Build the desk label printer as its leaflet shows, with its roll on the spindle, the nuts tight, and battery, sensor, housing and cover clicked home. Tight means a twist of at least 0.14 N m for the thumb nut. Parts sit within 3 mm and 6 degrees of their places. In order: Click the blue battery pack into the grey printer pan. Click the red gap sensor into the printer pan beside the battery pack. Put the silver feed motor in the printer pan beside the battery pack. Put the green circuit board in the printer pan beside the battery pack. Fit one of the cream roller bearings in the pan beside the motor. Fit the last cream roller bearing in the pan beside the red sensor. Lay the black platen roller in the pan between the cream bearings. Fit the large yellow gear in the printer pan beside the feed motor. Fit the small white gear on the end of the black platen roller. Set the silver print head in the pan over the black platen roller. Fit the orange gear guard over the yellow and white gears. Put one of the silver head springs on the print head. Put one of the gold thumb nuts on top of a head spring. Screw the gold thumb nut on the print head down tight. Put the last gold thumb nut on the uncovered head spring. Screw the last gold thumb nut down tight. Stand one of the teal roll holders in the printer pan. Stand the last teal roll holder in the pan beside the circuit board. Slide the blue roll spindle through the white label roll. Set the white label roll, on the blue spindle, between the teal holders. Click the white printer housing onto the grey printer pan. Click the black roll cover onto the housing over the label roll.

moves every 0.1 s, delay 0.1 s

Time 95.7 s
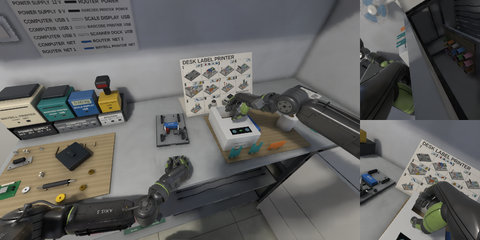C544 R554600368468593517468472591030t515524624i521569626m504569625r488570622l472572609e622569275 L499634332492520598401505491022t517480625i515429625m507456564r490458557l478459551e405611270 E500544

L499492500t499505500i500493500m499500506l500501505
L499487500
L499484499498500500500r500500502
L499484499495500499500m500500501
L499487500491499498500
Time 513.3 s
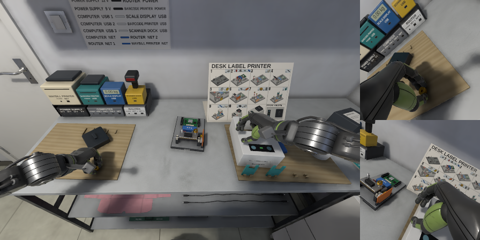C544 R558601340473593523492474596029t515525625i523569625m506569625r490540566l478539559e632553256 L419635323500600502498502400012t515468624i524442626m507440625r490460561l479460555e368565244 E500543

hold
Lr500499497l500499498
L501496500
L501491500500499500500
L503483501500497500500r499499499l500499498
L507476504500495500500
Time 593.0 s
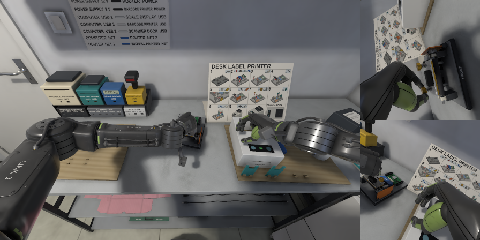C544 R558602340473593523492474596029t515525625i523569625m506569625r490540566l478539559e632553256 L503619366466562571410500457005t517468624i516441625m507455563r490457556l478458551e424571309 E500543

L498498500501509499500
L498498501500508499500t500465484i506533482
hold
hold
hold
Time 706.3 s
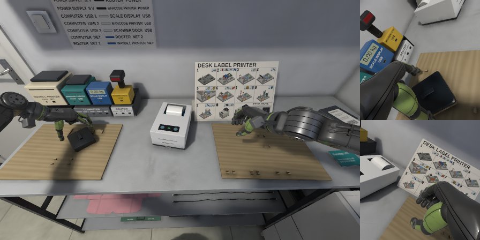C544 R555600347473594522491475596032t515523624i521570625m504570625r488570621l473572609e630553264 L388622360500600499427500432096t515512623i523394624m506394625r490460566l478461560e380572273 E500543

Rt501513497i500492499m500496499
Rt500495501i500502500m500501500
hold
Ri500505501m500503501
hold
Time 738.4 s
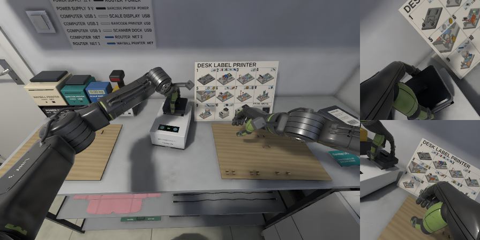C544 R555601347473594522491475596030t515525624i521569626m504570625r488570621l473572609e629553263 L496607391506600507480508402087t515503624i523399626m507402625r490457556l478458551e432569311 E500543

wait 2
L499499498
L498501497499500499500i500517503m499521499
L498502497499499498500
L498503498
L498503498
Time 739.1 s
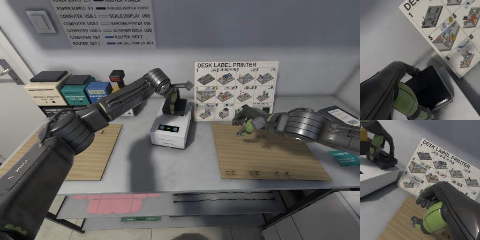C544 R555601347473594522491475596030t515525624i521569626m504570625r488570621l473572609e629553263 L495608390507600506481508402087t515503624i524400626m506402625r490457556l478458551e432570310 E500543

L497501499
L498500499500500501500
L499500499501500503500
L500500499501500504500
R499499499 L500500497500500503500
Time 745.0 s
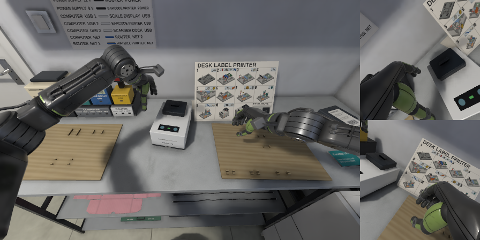C544 R555601347473594522491475596030t515525624i521569626m504570625r488570621l473572609e630554263 L471589373501600499481500402096t515509624i523397625m506397625r490460566l479461560e408562303 E500543

hold
hold
hold
hold
Lt499500500
done
